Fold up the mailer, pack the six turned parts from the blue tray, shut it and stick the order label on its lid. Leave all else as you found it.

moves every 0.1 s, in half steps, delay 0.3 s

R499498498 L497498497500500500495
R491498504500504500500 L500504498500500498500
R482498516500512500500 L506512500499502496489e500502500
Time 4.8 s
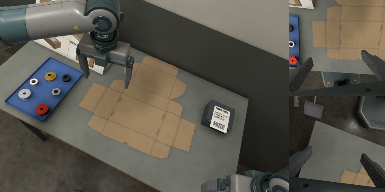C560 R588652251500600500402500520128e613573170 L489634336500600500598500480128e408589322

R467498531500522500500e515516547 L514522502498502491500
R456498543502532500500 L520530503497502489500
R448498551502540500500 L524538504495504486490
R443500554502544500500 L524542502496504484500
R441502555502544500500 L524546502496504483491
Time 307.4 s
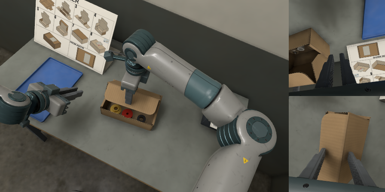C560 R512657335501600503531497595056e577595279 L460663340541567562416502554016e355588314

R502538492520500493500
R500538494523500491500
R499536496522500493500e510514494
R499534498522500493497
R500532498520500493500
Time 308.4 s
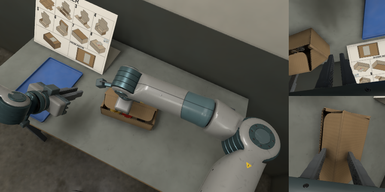C560 R511668332509595529529470591055e581600276 L460663340541567562416502554016e356588315

hold
hold
hold
R501502502500500500495
R503502503500500500490
R503502505500500500496
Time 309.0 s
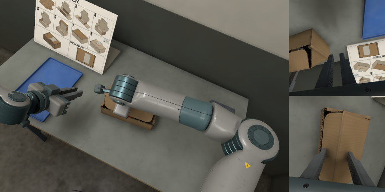C560 R511669332510594533529466589055e581601275 L460663340541567562416502554016e356588315

R503502505
R500498498
hold
hold
hold
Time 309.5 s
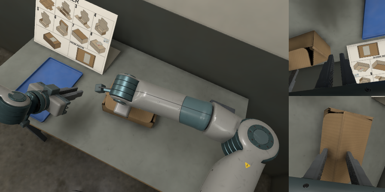C560 R511670333510594532529466589048e581601276 L460663340541567562416502554016e356588315

R500498498500500500504
hold
R500500500500500500496
R500500500
L500498498500500500505
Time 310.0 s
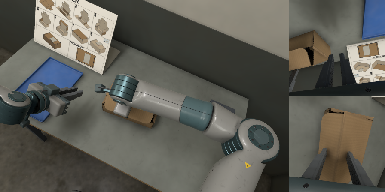C560 R511669333510594532529466589052e581601275 L460663340541567562416502554016e356588315

L505498512496502501500
L511494532487502503503
L519494554478506507500e512454495
L529492573467508508505
L541492583461510509500
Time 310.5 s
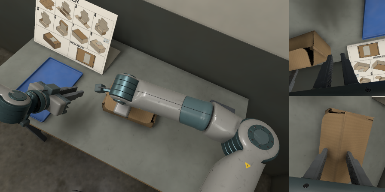C560 R511669333510594532529466589049e581601275 L461663341541569560416502554023e355587315

L551490585457510508505e568438509
L558490581457506506500
L561490575458504504505
L564496572458498502500
L570506567458492502506
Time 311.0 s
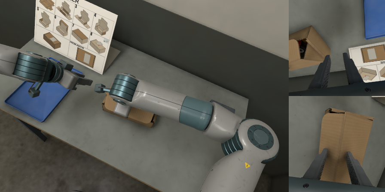C560 R511669333510594532529466589049e581601276 L468663357538584538419511557033e365575315

L579512561459488500500
L592516552457486499506
L599520540457486499500
L601524526459484500504
L602528512465486501500
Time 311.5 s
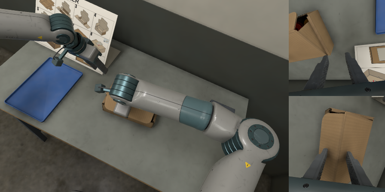C560 R511669333510594532529466589049e581601276 L482664371536592514416525548050e385582321

L607532500475490502504
L610538491483492504500
L609544484486494505500
L600550482489494503500
L585554480493496502500
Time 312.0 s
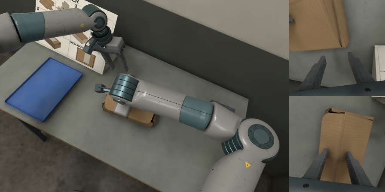C560 R511669333510594532529466589049e581601276 L503670375534594494412534534058e416596322

L569556478496498501500
L552558476498498501505
L536558472
L521544474502498500497
L506528477
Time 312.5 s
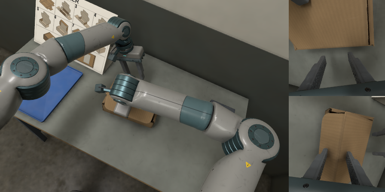C560 R511669333510594532529466589049e581601276 L520681372533594489411535529062e446609311

L497514479502500500500
L492504482
L494500484
hold
hold
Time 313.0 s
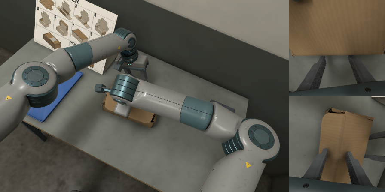C560 R511669333510594532529466589049e581601275 L523687368532594489411534529059e444611312

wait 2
R501498502
R501496504
R504494507
R504492509
R504492509
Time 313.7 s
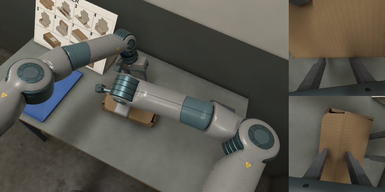C560 R511669333510594532529467590049e581601276 L523687367532594489411534530059e442610313

R504492509
R504492509
R504490509
hold
hold
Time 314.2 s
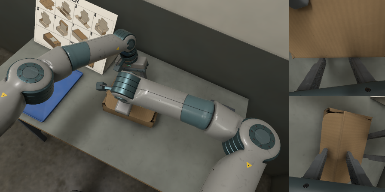C560 R512668334510594532529467590049e581600275 L523687367532594490411534530059e442610313

hold
hold
R501498504
R500498508
R499498510
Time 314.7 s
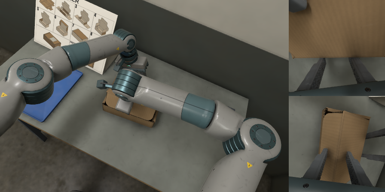C560 R512667335510594532529467590049e581600275 L523687367532594490411534529059e442610313

R499500510
R499500512
R499500512
R499500510
hold
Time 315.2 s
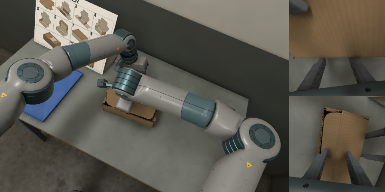C560 R513667336510594531529467590049e581600276 L523687367532594490411534529060e442610313

hold
hold
hold
R498502501
R496506501
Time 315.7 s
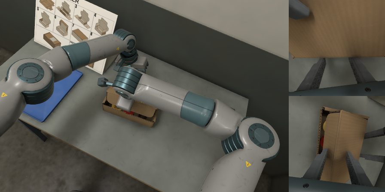C560 R513668337510594531529467590049e581600276 L523687367532594490411534529060e442610313

R497510497
R495514495
R495518495
R496520493
R496520493
R496520493
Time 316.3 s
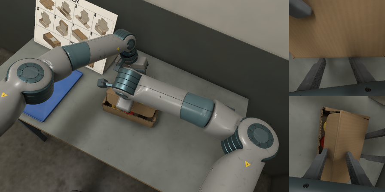C560 R513669336510594532529467590049e581601276 L523687367532594490411534529059e442610313

R496520493
R495518495
hold
hold
hold
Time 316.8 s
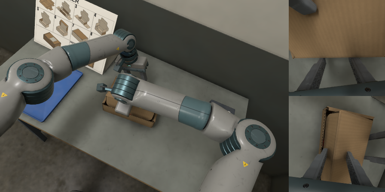C560 R512673335510594532529466589049e581603276 L523687367532594490411534529059e442610313

R498504500
hold
hold
R497506495500500500509
R496508491500500500520
R493510486
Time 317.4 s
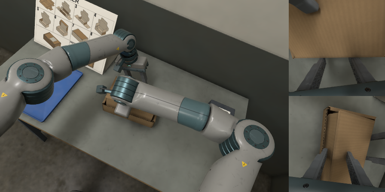C560 R512674335510594533529466589050e581604276 L523687367532594490411534529059e442610313

R492506482500500500504
R490506481
R492510483
R493516486
R494520490
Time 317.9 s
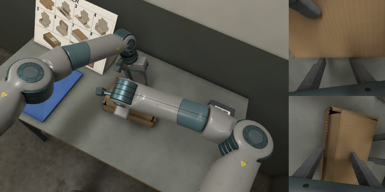C560 R511675333510594533529466589074e581605276 L523687367532594489411534529059e442610313

R496522491
R496524491
R496524493
R496522493
R497518495
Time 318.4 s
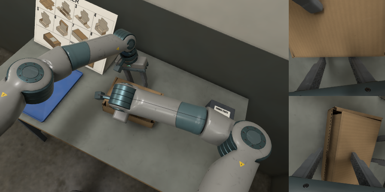C560 R511679331510594533529465589074e581607276 L523687367532594489411534529059e442610313

R497516497
R497514497
R497512497
R497510497
hold
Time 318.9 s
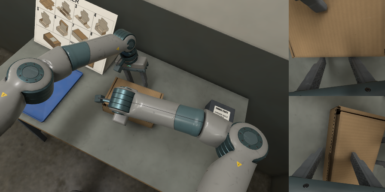C560 R510682331510594533529465589074e581610276 L523687367532594489411534529059e442610313

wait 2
R497502497
R497504497
R497506497
R497508497
hold
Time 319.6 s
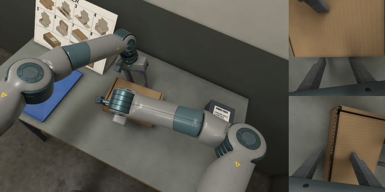C560 R510684331511594533529465589074e581610276 L523687367532594489411534529059e442610313

R499508498
hold
hold
R498502500498500500500 L497492505
R498498500500500500500 L497484512500500500503
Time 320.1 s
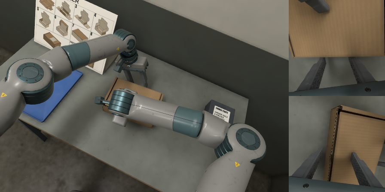C560 R510684331511594534529465589074e581611276 L523687367532594489411534529059e442610313

R498490500 L492470515
R499482498500500500503 L487458509501500502494
R500462492 L478446507503500505500
R504444484500500500489e512464493 L471438501502500507491
R515428475504500499500 L469436498504500507500
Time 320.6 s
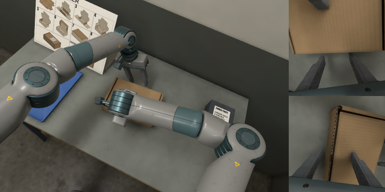C560 R511684331511593534529464589077e581610276 L522684370532594489410534529062e447610311

R527416468509500498485 L470436496506500508489
R544416456514500495500 L473436491510500511500e466438514
R559424447516500494496 L476438488512500511500
R563442446516500494500 L480446482510500509500
R560460451514500493500 L482458481509500506500
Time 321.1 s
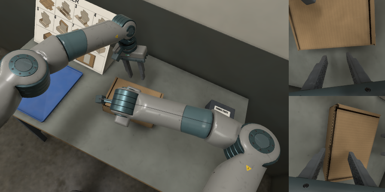C560 R514670326511592538529461587060e586602272 L518672371527596493409528530050e440600315

R541476467 L485474486505500505500
R521488483505500497500 L490486491503500503503
hold
L497496497500500500496
R499498498
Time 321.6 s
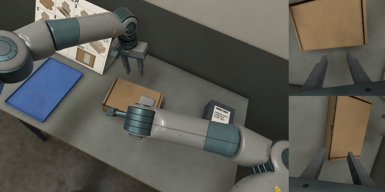C560 R525662318514588546527452583056e595598262 L515665368522598498407521531052e434590316

hold
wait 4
L495498497
R496498499
hold
hold
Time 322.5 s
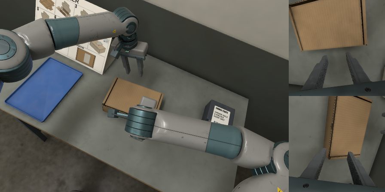C560 R525662318514588546527452583056e596598261 L515665368522598498407521531048e434590316

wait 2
R497500497
R493502494499500504500
R486508490496500507500
R479514484493500511500e505504495
R472522479490498516500
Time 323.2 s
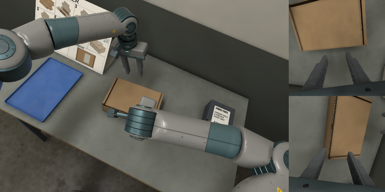C560 R525663318514588546528452583056e595599261 L515665368522598498407521531048e433590316

R466526473488498522500e512506486
R457530464485498527500
R449532458483498533500e516512477
R440534452480500538500
R433530448478502544500e524518471
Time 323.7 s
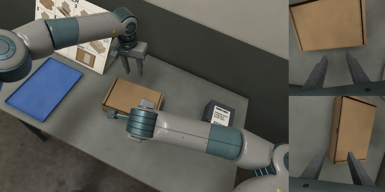C560 R521666315505591541531460586056e597600260 L515665368522598498407521531048e433589316

R426522444477504550500e524520469
R420514441476506556500e525518465
R416506441475508560500e526522461
R413492445474512563500e527524457
R411478451473518567500e528526455 L497496497
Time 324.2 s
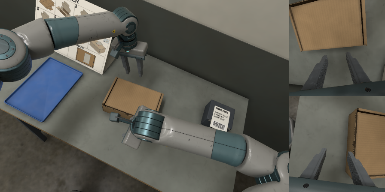C560 R509673305480594528540482590056e601603254 L515665368522598498407521531048e433590316

R413462459472522571500e528524454
R419450471473528574500e527526451
R429434486473532576500e528526447
R441422504474538578500e529524443
R460414521474544578500e527524443
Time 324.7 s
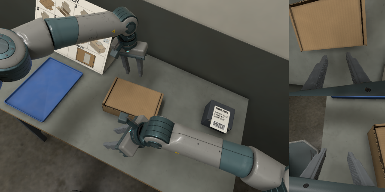C560 R492671295443581515549518585056e606607246 L515665368522598498407521531048e433590316

R481410541476552578500e526526438
R504406559476558577500e526524438
R530408576477562575500e524524438
R556418587477566573500
R587430596478572569500
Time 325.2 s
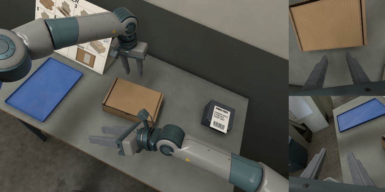C560 R483655298415546524550559563056e612611235 L515665368522598498407521531048e433590316

R613444599480576563500
R638462597481580559500
R661480590482582553500
R682498581481584549500
R696514564481584543500
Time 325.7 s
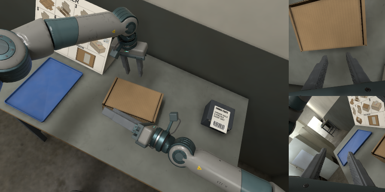C560 R497641316421513559537588531056e616613223 L515665368522598498407521531048e433590316

R705530546480584538500
R710544527481582532500
R709552508482580529500
R703558488481578524500
R694562469481574518500e505498456
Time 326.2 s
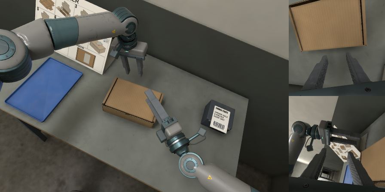C560 R534642330462504592516599503056e619615210 L515665368522598498407521531048e433590316

R683562456482572514500
R667562443482566512500
R653558436483562508500
R635552431484556506500
R617544431486550505500
